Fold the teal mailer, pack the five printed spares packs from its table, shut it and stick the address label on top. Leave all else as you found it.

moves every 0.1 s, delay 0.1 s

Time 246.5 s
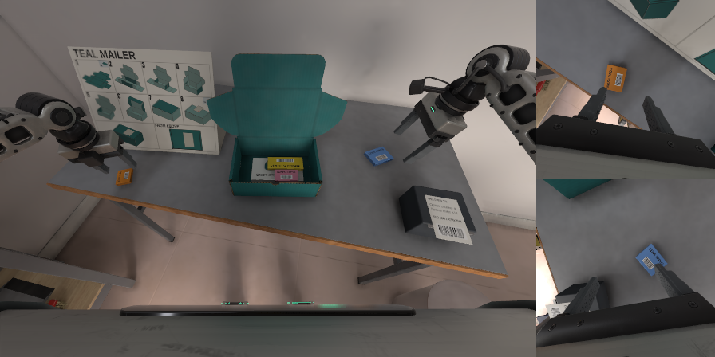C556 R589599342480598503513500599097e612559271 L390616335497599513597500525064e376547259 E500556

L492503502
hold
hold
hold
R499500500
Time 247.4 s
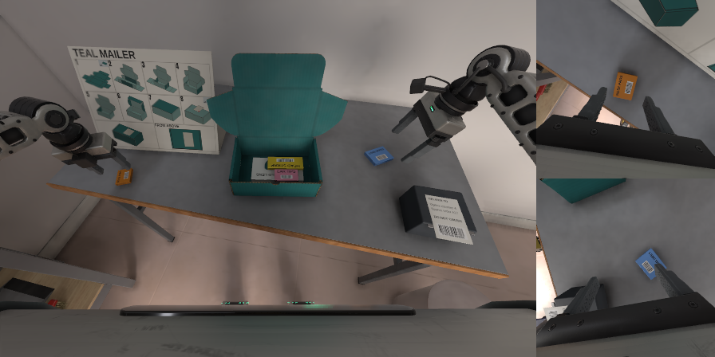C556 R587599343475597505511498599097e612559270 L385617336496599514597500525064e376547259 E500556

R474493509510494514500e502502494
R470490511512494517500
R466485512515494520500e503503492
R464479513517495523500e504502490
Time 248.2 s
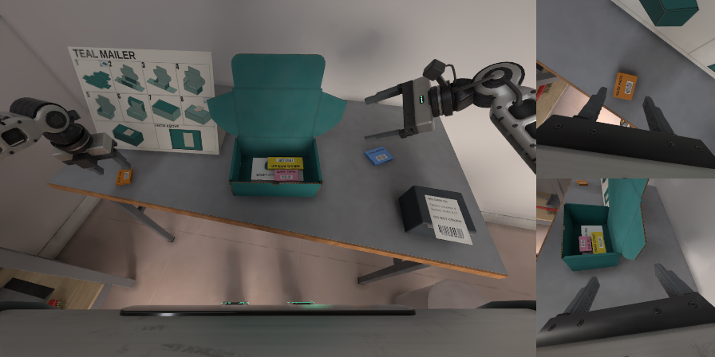C556 R560582353426557535512459591097e614562264 L385618336496599514597500525064e376547259 E500556

R491449517520510528500e503504486
R502449518518515528500e503504486
R514452519515519527500e504503486
R525459519511522525500e504503486
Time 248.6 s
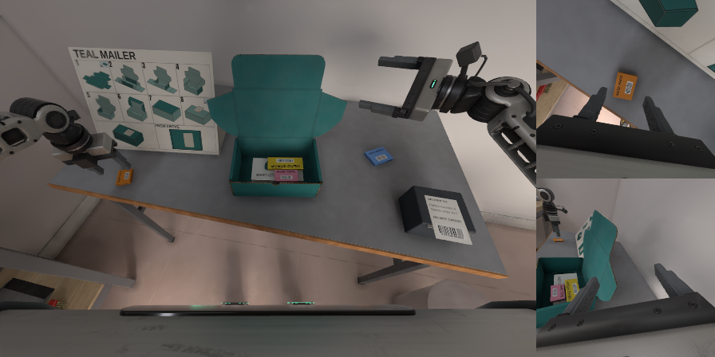C556 R558561361420511559546448572097e615563259 L385618336496599514597500525064e376547259 E500556

R536467519507525522500e503503486
R543480518502527520500e503502486
R547493515497527518500
R549507511491527516500
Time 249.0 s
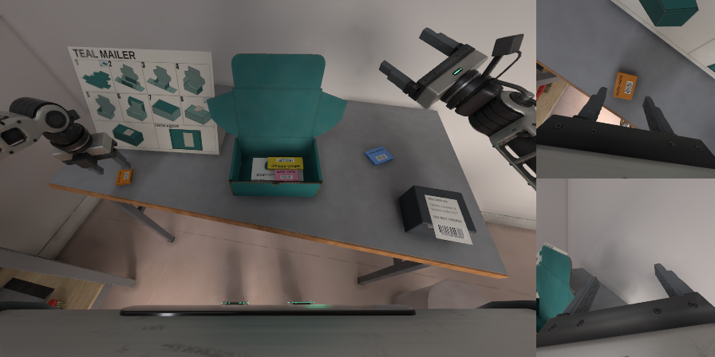C556 R574549369448485584582464544097e617564253 L385617336496599514597500525064e376547259 E500556

R547519507487526513500
R542529502483523511500e504497488
R536537496480520509500
R531546491476518507500e502500489
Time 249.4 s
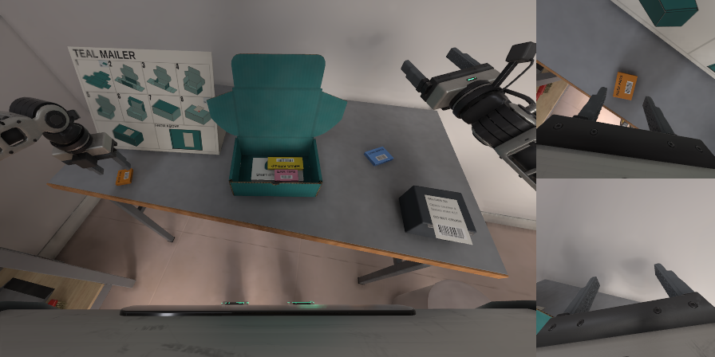C556 R592557371483497598598486517097e618564247 L385617336496599514597500525064e376547259 E500556

R523547486476514505500e501501490
R514545483477510505500e501500491
R509541480478507504500e502498492
R505537479480505503500e502498493
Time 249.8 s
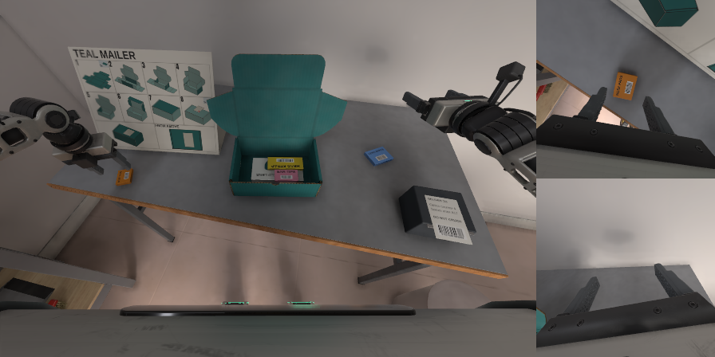C556 R601577364501531595600497500097e619563243 L385618336496599514597500525064e376547259 E500556

R501532479482503502500e502498495
R499526481485501502500e502498496
R498520485488500502500
R499514489491500501500e500498498
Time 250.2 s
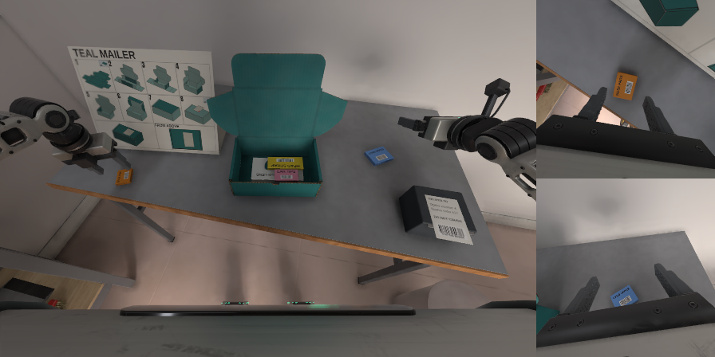C556 R602590356502553585600500498097e620562240 L385617336496599514597500525064e376547259 E500556

R499508493495500500500
R499503497498500500500
hold
hold
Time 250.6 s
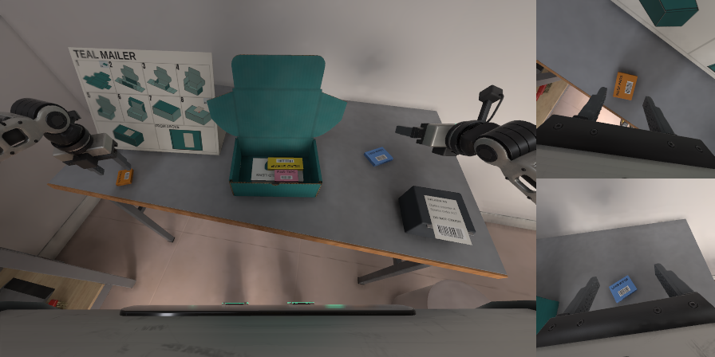C556 R601593353502559581600500498097e620562239 L385618336496599514597500525064e376547259 E500556

hold
R499504501497499500500 L500504500
R497508502493496499500 L500509501
R496511502489494498500 L500514502
R496514502487493498500 L499517503
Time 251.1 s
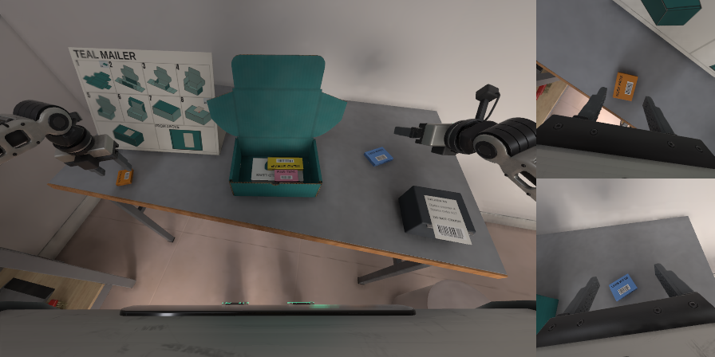C556 R600595354500563578600499500097e621561242 L385620336496599514597500525064e376548260 E500556

R495516502486492498500 L499518503
R495517502485491498500 L499517503
R494518503485491497500 L500513502
R494518503485491497500 L500509501500500500492
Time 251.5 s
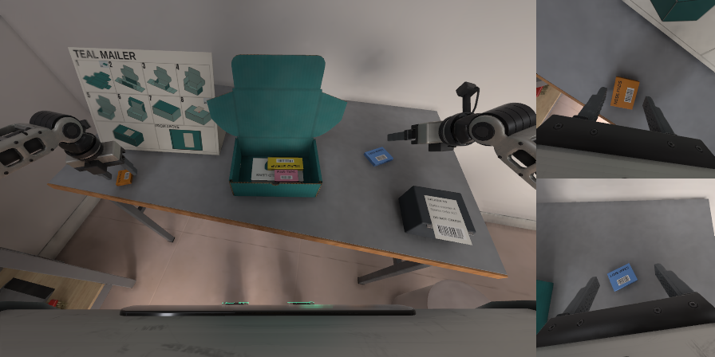C556 R599601355495577563599497512097e620560250 L385627337496599513597500525064e378551262 E500556

R494517503485491498500 L500505500
R495515504485492498500 L500502500500500500492
R495516504485492497500
R494517503486492497500 L500500501500500500492
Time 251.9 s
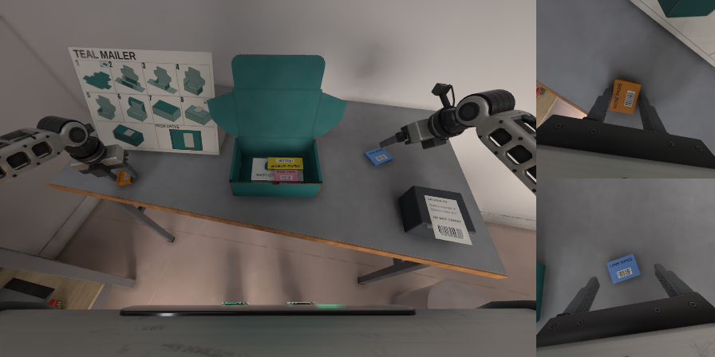C556 R596609356491589544597498526097e614563261 L385630337496599513597500525048e379552262 E500556

R495520503487493498500
R496523504488495497500 L500500500500500500495
R497522504491498497500
R498517503495500498500
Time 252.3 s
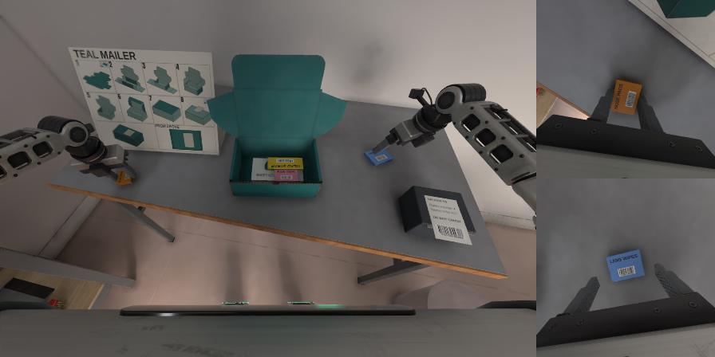C556 R594617358491597524593500536097e607565272 L385630338496599513597500525041e379553262 E500556

R500509501498500499500
R500503501
hold
hold
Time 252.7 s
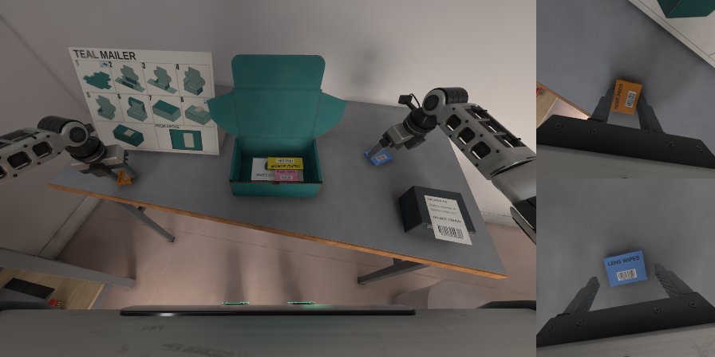C556 R594622358492598519593500536097e604566276 L385630338496599513597500525041e379552262 E500556

R500505501 L501491499
R500510501 L503482499
R500512501 L507473500
R500511502 L512471499
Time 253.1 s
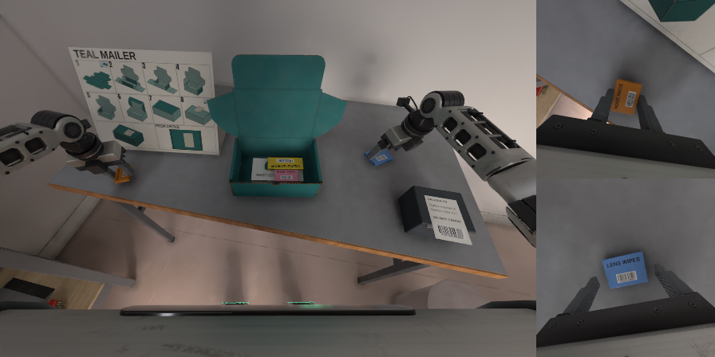C556 R594625359492598519593500536097e603566276 L386625337496599514597500525041e378551261 E500556

R499511502 L522477499500501500500
R499510502500500500492 L532486498500502499500
R499507501 L538490498500502499500
R499502500500500500492 L539489497500502500500
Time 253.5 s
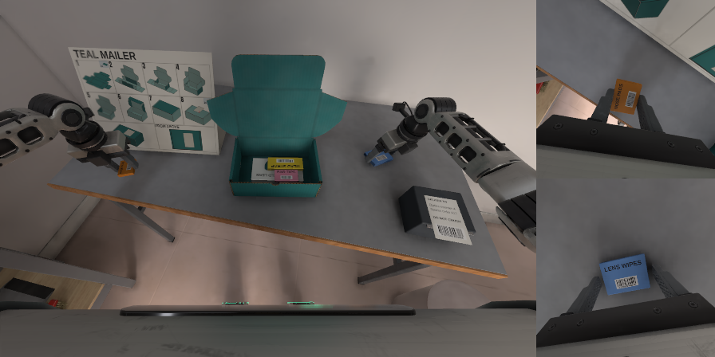C556 R593629360492598519593501536089e601567277 L396616337497599514597500523041e377549261 E500556

R500500500 L539489497500503500500
R501500500500500500492 L538490497500503500500
L538490497500502500500
R500500500500500500494 L539490498500502500500
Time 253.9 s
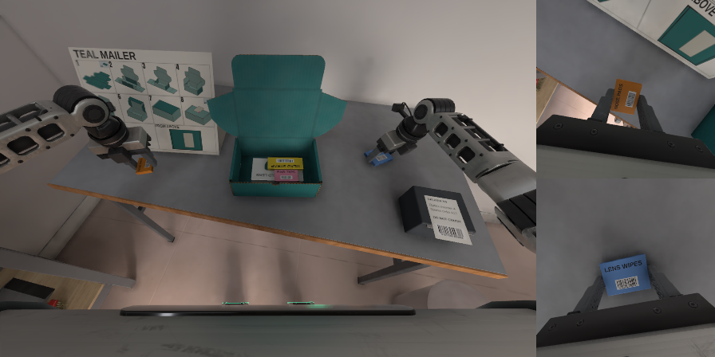C556 R593629360492598519593501536074e601568277 L413611335497599514598500519041e379550264 E500556

L540489498500503500500
L540489497e511503518
L539489497499502499500
L539489499499503499500
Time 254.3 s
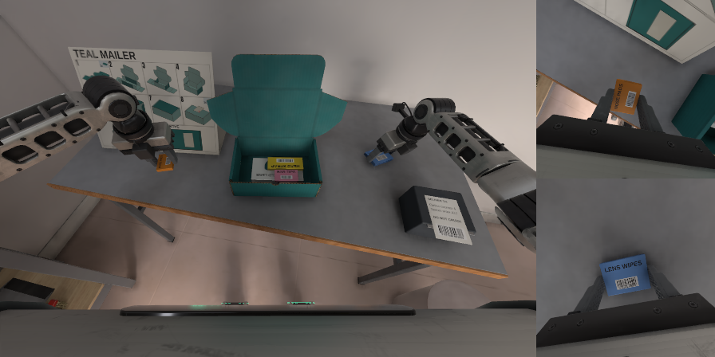C556 R593629360492598519593501536073e601567277 L430606334497599514599500517041e384552271 E500556

L538490499500503500500
L537491499500503500500
L537495500500503500500
L537499501500503500500
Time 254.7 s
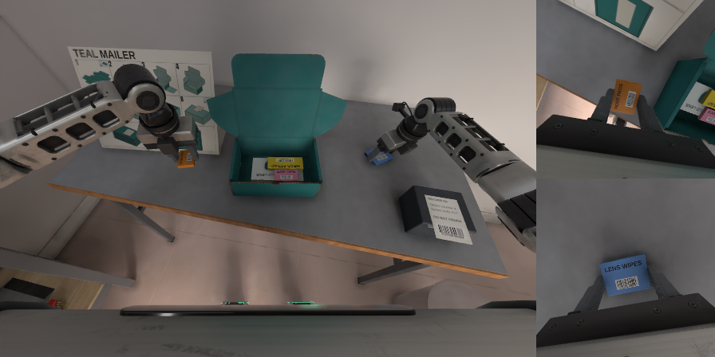C556 R593629360492598519593500536073e601568277 L446602334499599514599500512041e391554279 E500556

L538500501500503500500
L539500501500504500500
L540499501500504500500
L540499501500504500500
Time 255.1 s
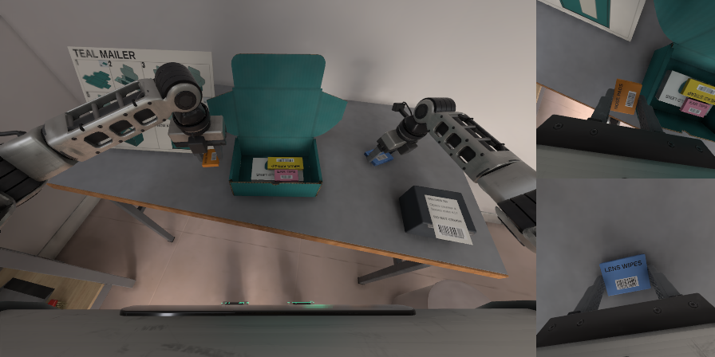C556 R593629360492598519593500536073e601568277 L462602335499599514600500507041e401558288 E500556

L540499501500503499500
L540499501500503499500e530500516
L539499500501503500500
L538502500501504500500
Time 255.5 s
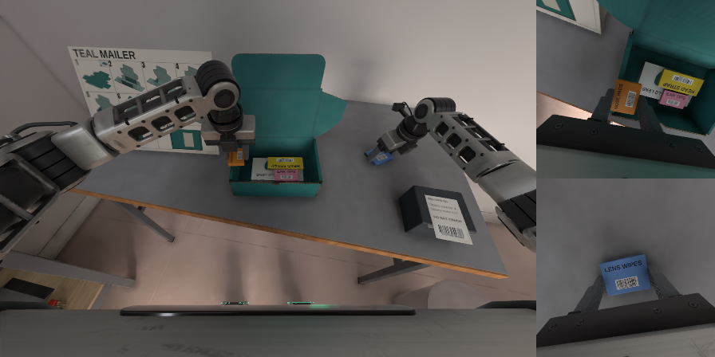C556 R593629360492598519593500536073e601568277 L480601335500599514600500502041e414559295 E500556

L529514501
L518527502
L509535501
L504536500
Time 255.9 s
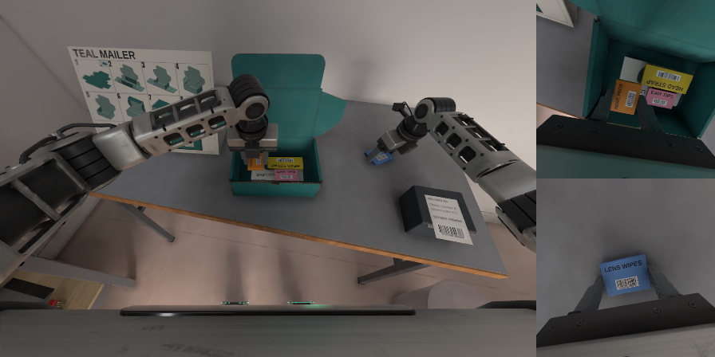C556 R593629360492598519593500536073e601568277 L490609336500599514600500499041e425561298 E500556

L500530499
L499522499
L499511500
L500504500
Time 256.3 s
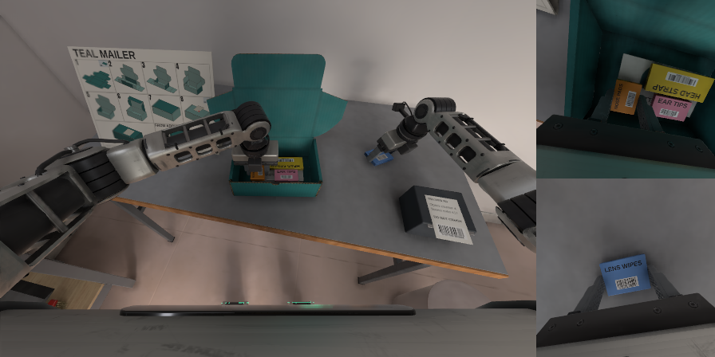C556 R593629360492598519593500536073e601568277 L491621335500599514600500499041e426567295 E500556

hold
hold
L500499500500500500514
L500499500500500500510
hold
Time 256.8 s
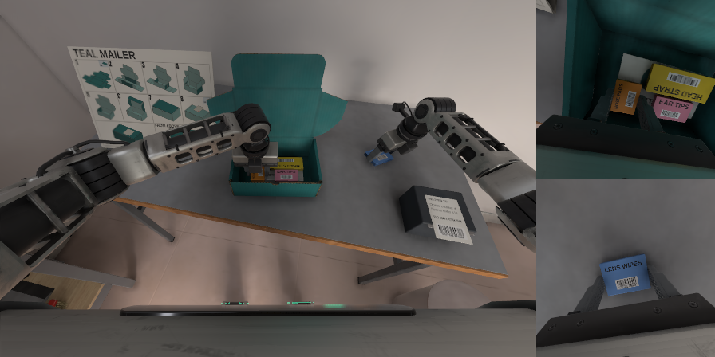C556 R593629360492598519593501536073e601568277 L491621335500599514600500499054e426567295 E500556

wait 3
L500499500
L500493500
R500499500 L499484499
R499493498 L498473498e496487506
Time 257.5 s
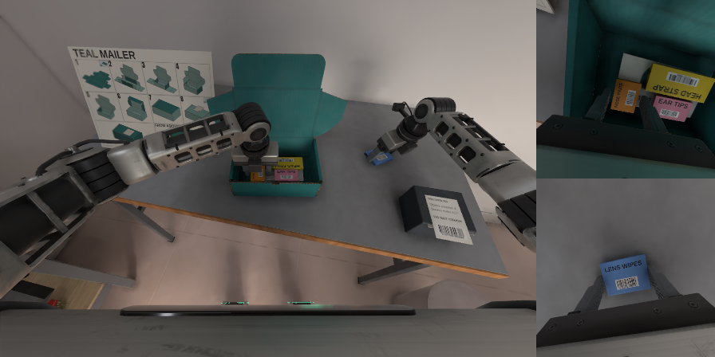C556 R593629360492598519593501536073e601568277 L491620335500599515600500499051e426567295 E500556

R498484496 L497466498
R496475494 L497464498500502500500
R492470494500501500500 L495466499500504500497
R484471491500503500500 L489473501502508499507
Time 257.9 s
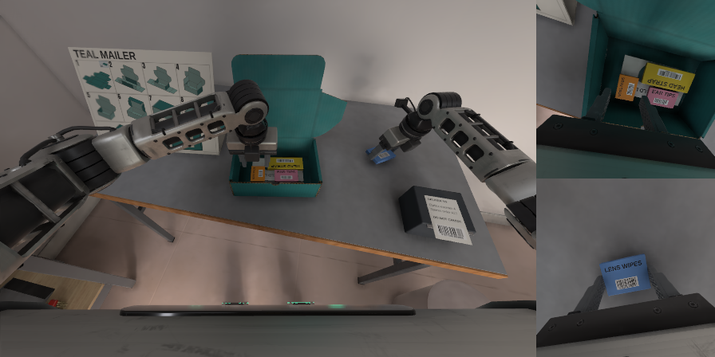C556 R592623358492598519593500536073e603566276 L490607335501599515600500498051e424561297 E500556

R476477488499505500500 L482480503504513498500
R470483485499506500500 L477484504506516498500
R468485484500507500500 L476484504506517498497
R469486483500507500500 L476484505505517498500
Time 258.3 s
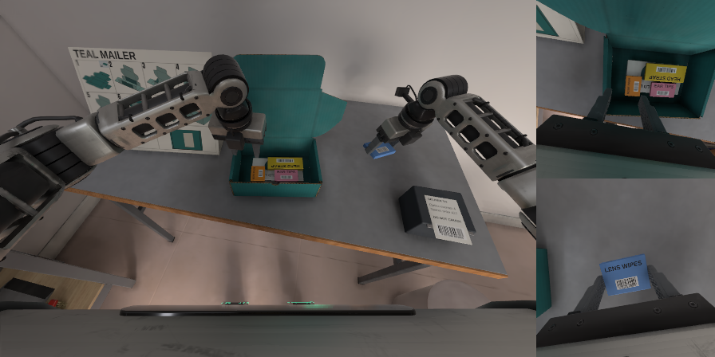C556 R583613353494598520595500530073e606566273 L483597335506598520598498481048e415557296 E500556

R470485484500507500500 L476484506505517498497
R470485485499507501500 L476484506506516498500
R469485485499506501500 L476484505506516498500
R468486486500506500500 L476484504505517498500
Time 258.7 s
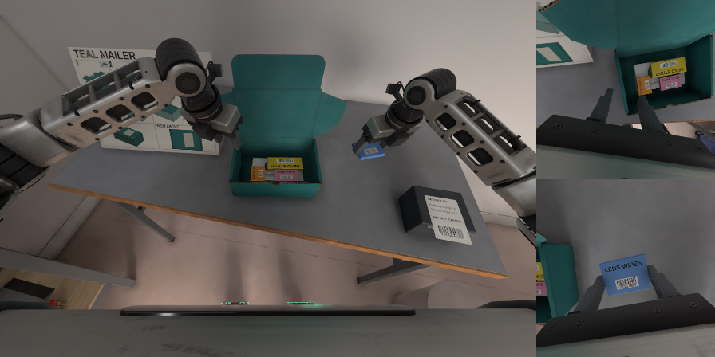C556 R570606346496598520598500520073e605567272 L472590338514596525590498457043e403553291 E500556

R467489488500506500500 L476485504505517498497
R465494493500505500500 L479486507505517497507
R464497497500504500500 L484488510505517496500
R462500499500503500500e479505517 L489489513504516495500
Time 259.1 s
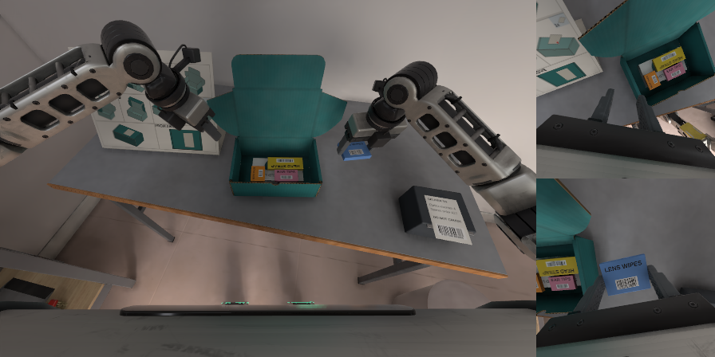C556 R556602341498598521599500511073e600570276 L463583340525593528577499436040e392549284 E500556

R461500500500503500500 L492490514504516494500e493494495
R462500500500503500500 L494490515504516494500
R461499500500504501500 L493490516503517494497
R461499499500504501500 L494490516503517494500
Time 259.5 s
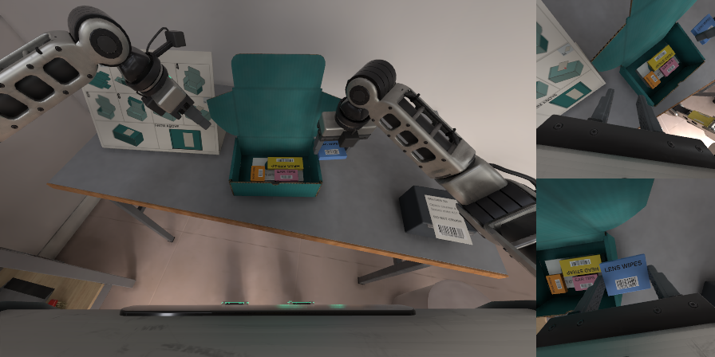C556 R539601341499598521600500506073e589572283 L459579346539589526559498419040e389547281 E500556

R461499500500503500500 L495490516504517494500
R462499500500503500500e471499514 L495490515504516494500
R463501500500503500500e477494515 L494491515503516494500
R470511499500502500500 L495491516503517495500
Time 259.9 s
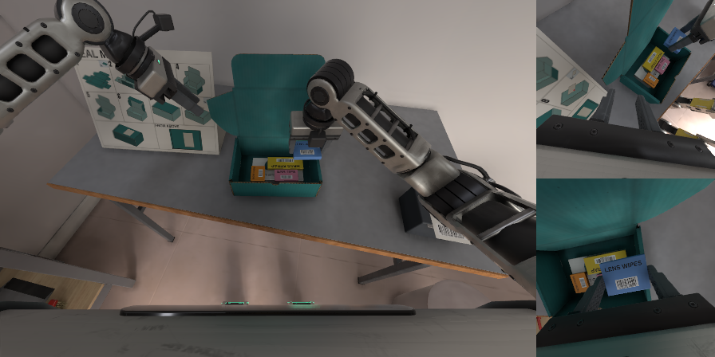C556 R523601341500598520600500501073e577573289 L456574352552583519537498407037e391547283 E500556

R479522499500501501500 L496492518502517495503
R488531500 L500496520500516494500
R494534501 L503501521497515494495
R497529500 L504504518497512495500
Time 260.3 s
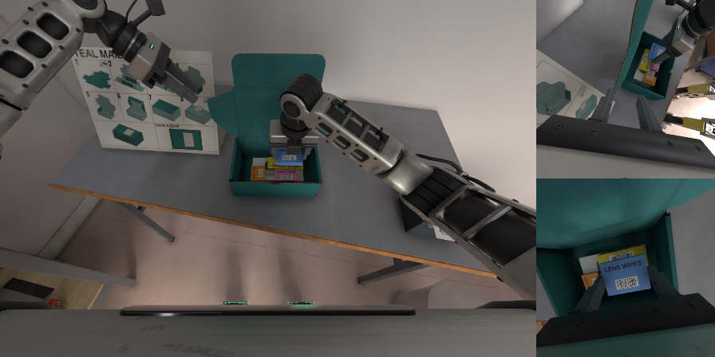C556 R513609341500598520600500499073e570575290 L455571360562578506513497401040e398546290 E500556

R500521500 L504503512497508496500
R500511499 L502502505498504498500
hold
hold
